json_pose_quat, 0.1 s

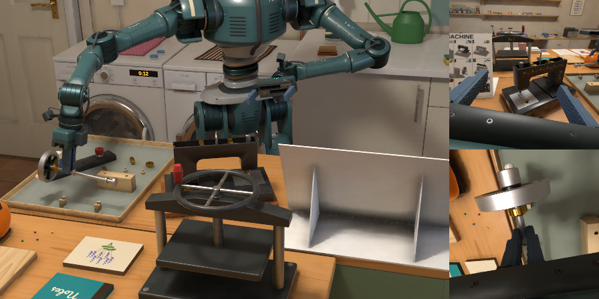R 450 -677 120, 7 -19 -98, -81 56 -17, 9. L 415 -73 229, 76 -64 -6, -64 -74 -21, 110. Base. Camera 2088 -742 888, -87 27 -42, 31 95 -3
{"right": {"position": [0.450, -0.677, 0.120], "rotation": [0.010, 0.456, -0.884, 0.101], "gripper": 0.009}, "left": {"position": [0.415, -0.073, 0.229], "rotation": [0.165, 0.653, -0.322, 0.665], "gripper": 0.110}, "base": [0.000, 0.000, 0.000]}

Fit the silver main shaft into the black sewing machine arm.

{"right": {"position": [0.455, -0.662, 0.153], "rotation": [0.003, 0.459, -0.884, 0.092], "gripper": 0.000}, "left": {"position": [0.414, -0.072, 0.229]}}
